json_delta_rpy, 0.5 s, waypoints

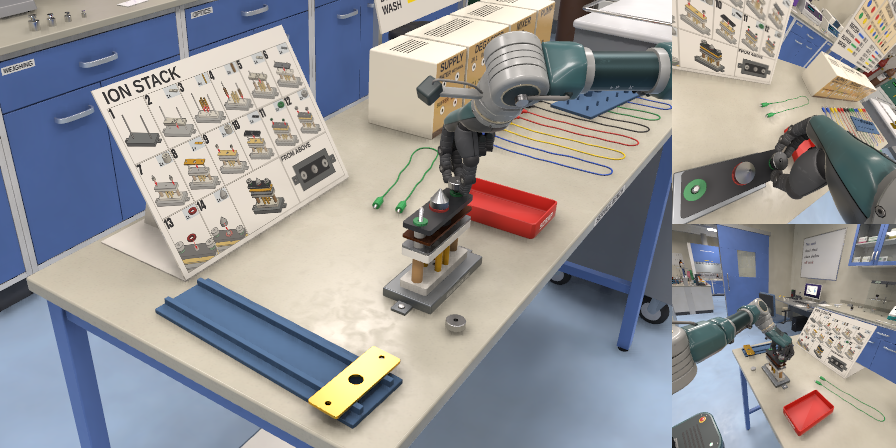R 438 -427 145, 1 1 -100, 61 -79 0, 25, tips 14 25 124, 25 64 125, 6 66 125, -11 43 56, -22 41 51. Base. Camera 167 528 636, 38 -78 -50, -90 -44 0

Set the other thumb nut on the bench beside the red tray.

{"arm": {"position": {"x": -0.2, "y": -0.7, "z": 0.3}, "rotation": {"roll": 0.0, "pitch": 0.9, "yaw": -68.3}, "grip": 0.31, "thumb": {"thumb_x": 0.1, "thumb_y": -1.2, "thumb_z": 0.2}, "index": {"index_x": -1.0, "index_y": 4.5, "index_z": 0.1}, "middle": {"middle_x": 0.0, "middle_y": 3.5, "middle_z": 0.1}, "ring": {"ring_x": 0.1, "ring_y": -2.1, "ring_z": 5.9}, "little": {"little_x": 0.6, "little_y": -1.7, "little_z": 4.8}}, "base": {"forward": -0.1, "left": 0.3, "turn_left": 0.0}}
